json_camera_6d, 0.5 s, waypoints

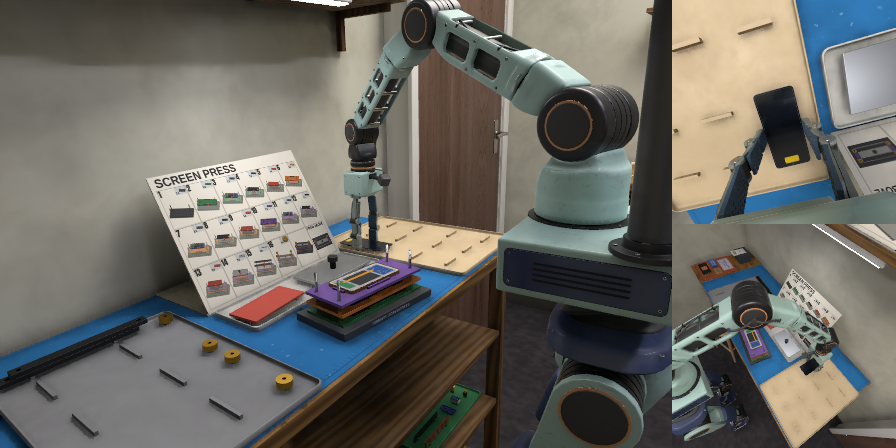R 78 36 1307, 5 96 27, -62 25 -74, 61. Base. Camera 430, -5 -96 -28
{"arm": {"position": [0.078, 0.036, 1.307], "rotation": [0.783, 0.134, -0.608, -0.621, 0.245, -0.745], "gripper": 0.061}, "base": [0.000, 0.000, 0.000]}

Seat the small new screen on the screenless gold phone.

{"arm": {"position": [0.076, -0.016, 1.289], "rotation": [0.674, 0.167, -0.720, -0.737, 0.224, -0.638], "gripper": 0.053}, "base": [0.000, 0.000, 0.000]}
